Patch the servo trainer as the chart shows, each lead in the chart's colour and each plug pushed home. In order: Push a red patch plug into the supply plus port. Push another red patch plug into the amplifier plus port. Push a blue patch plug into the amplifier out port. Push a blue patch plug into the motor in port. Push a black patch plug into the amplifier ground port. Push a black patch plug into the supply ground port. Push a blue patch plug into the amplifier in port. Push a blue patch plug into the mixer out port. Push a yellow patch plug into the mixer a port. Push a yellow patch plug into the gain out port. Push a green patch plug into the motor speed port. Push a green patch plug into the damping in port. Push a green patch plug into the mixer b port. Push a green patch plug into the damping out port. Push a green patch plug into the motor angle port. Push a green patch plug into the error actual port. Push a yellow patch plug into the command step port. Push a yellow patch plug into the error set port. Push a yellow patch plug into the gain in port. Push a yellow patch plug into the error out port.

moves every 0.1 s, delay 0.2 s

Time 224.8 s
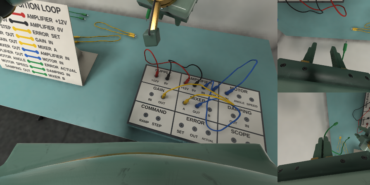C566 R537488339527581552490556418002e581475279 L522556331534580549415503553040e435528311 E500566

B456469450
B459470453
B464474458
B470478465
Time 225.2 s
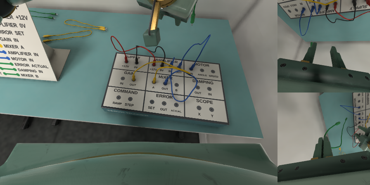C566 R537487339527581552490556418002e580475280 L522556331534580550415502553040e434529311 E500566

B476483473
B485488483
hold
hold
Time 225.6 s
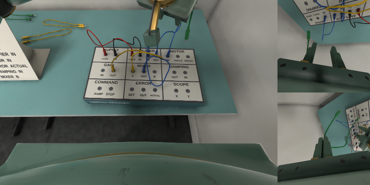C566 R537487339527581552490556418002e580475280 L522556331533580550415502553040e434529312 E500566

hold
hold
hold
hold
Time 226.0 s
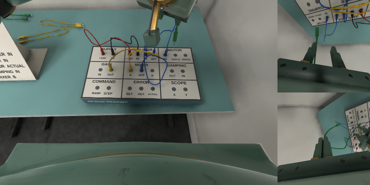C566 R537487339527581552490556418002e581475279 L522556331534580550415503553040e435528311 E500566

hold
hold
hold
hold
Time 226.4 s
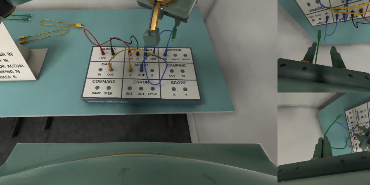C566 R537488339527581552490556418002e581475279 L522556331534580550415503553040e435529311 E500566

hold
hold
hold
hold
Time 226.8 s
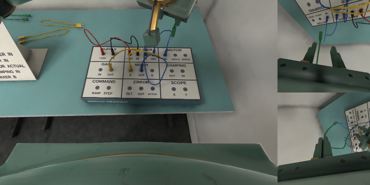C566 R537487339527581552490556418002e580475279 L522556331534580550415503553040e435529311 E500566

hold
hold
hold
hold
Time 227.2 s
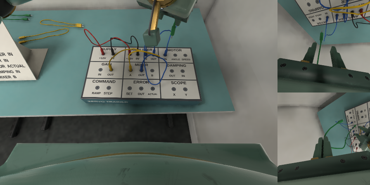C566 R537487339527581552490556418002e580475279 L522556331534580550415503553040e435529311 E500566

hold
hold
hold
hold
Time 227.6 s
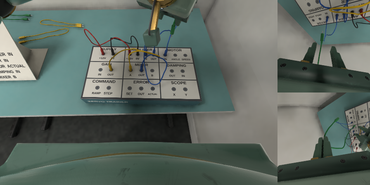C566 R537487339527581552490556418002e580475280 L522556331534580550415503553040e435529311 E500566

hold
hold
hold
hold
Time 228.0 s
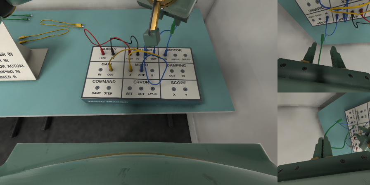C566 R537487339527581552490556418002e580475280 L522556331534580550415503553040e435529311 E500566

hold
hold
hold
hold
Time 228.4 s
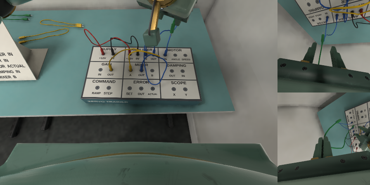C566 R537487339527581552490556418002e580475280 L522556331534580550415503553040e435529311 E500566

hold
hold
hold
L505512504
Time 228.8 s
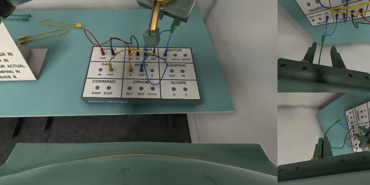C566 R537487339527581552490556418002e580475280 L522556331534580550415503553040e435529311 E500566

L510525509
L513530513499500501500
L514526515
L511519514
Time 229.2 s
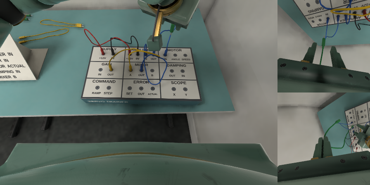C566 R537488339527581552490556418002e580475279 L525564334533581549415503553040e438535311 E500566

L507511512
L503504508
hold
L500499500
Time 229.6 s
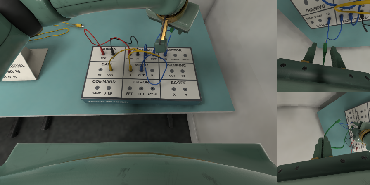C566 R537487339527581552490556418002e580475279 L529570339533581549415502553040e441539311 E500566

hold
L500499499500500500460
hold
hold
hold
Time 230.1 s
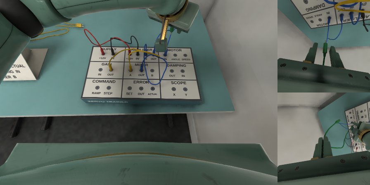C566 R537487339527581552490556418002e580475279 L529570339533581549415503553011e441539311 E500566

hold
hold
R502507510499496499500 L510501502500501500500
R504515522497491498500 L521502505500503500500
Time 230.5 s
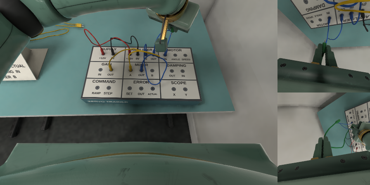C566 R537487339527581552490556418002e580475280 L529570339533581549415503553011e441539311 E500566

R510523534495486497500 L532504509500506500500
R513528539495483496500 L537505511500507500500
R514533539495482496500 L539508511500507500500
R512537535496482495500 L537511510500507500500
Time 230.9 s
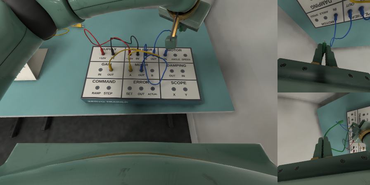C566 R541496352521584551508550414002e583485289 L541572343536581546419502559011e451541310 E500566

R507542531497483495500 L530519509501507499500
R501545527497484495500 L522527506501505499500
R491548521497484494500e499542519 L512533503500504499500e508512496
R484550516497484494500 L504536499e502521495
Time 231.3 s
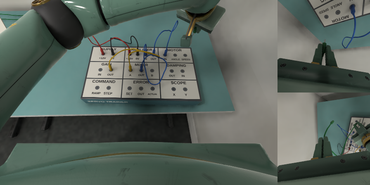C566 R544514365515586550532543416002e585502299 L553580347539582542425502566011e462546307 E500566

R485547512498485495500 L499536498
R490542510498486495500 L498533498500501500500
R494532506499488496500 L498526499
R496521502499491497500 L499519499
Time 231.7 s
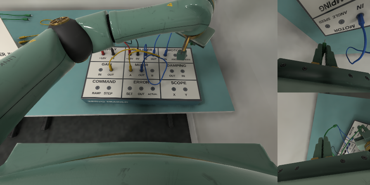C566 R540534371511587549554536424002e584518305 L555595347541582541426503568011e463555305 E500566

R498510499 L499510499
hold
hold
hold
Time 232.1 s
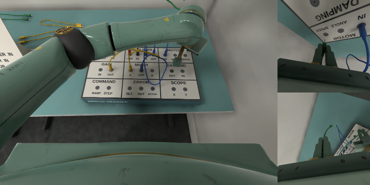C566 R539540372509587549561534428002e584522306 L554600347541582541427503568011e462557305 E500566

hold
hold
L500499499
hold
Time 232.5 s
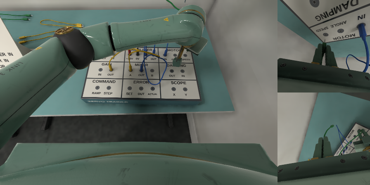C566 R539540372509587549560534428002e585522306 L554600347541582541427503568011e462557305 E500566

hold
hold
hold
hold
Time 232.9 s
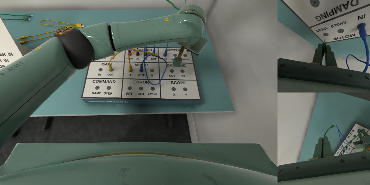C566 R539540372509587549560534428002e585522306 L554600347541582541427503568011e462557305 E500566

hold
L501505499
L501511499
L501513499
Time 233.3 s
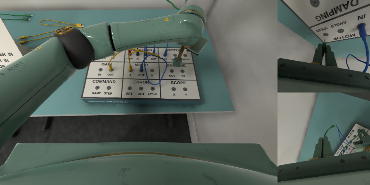C566 R539540372509587549560534428002e585522306 L554601347541582541427503568011e462558304 E500566

L500512500
L499512499
L499512499
L500513499
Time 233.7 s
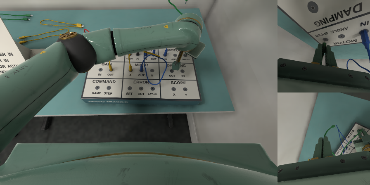C566 R539540372509587549560534428002e585522306 L554606347541581542426502568011e463560304 E500566

L500510498
hold
L500507499
hold
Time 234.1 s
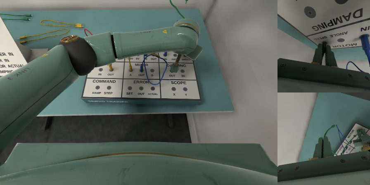C566 R539540372509587549560534428002e585523306 L554608347541581542426502568011e463562303 E500566

hold
L501504499499500501514
L501502499499500501510
hold
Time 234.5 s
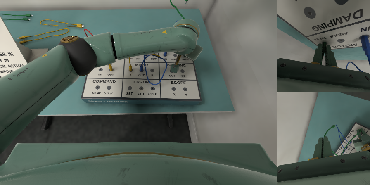C566 R539540372509587549560534428002e585523306 L554609347541581542426502568022e463562303 E500566

hold
hold
hold
hold
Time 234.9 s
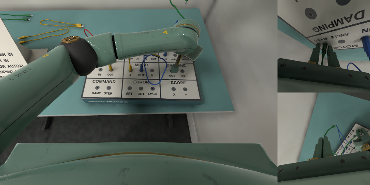C566 R539540372509587549560534428002e585522306 L555609347541581541426502568021e463562303 E500566

hold
L496488494
L491476489e486490509
L487465485e481484511
L485459483500501500500
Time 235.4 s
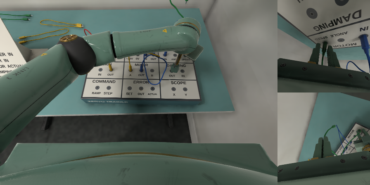C566 R539540372509587549560534428002e584522306 L553604345541581542427502568021e460560304 E500566

L487452485500503500500
L488451489500505500500
L483453492499507500500
L475457495499509500500
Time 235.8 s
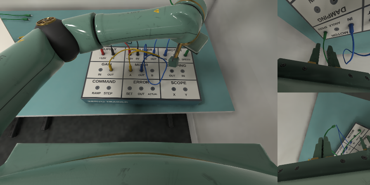C566 R539540372509587549560534428002e584522306 L546583338543581540430502571021e453552308 E500566

L464464498500511500500
L458471503500512500500
L460474514500513500500
L468475525500513500500
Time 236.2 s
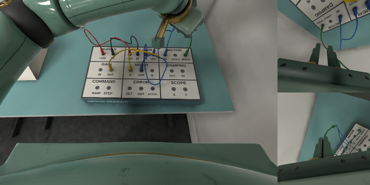C566 R539540372509587549560534428002e585522306 L534570338548581534440502580021e438545311 E500566

L480478535500512500500
L491480542500512499500
L501483545500510499500
L507486545501509500500
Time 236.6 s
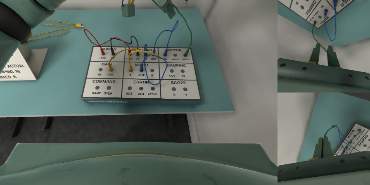C566 R539540372509587549560534428002e585522306 L525560355555580523458503591021e432542311 E500566

L511486543501508500500
L513486538501507499500
L515490527501504499500
L515495516501502500500
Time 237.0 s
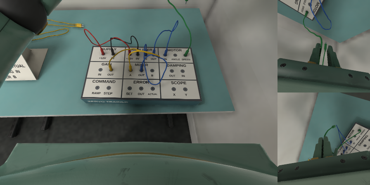C566 R539540372509587549560534428002e584522306 L529555371558580516469504595021e447536311 E500566

L510497507501501500500
hold
hold
L500500499
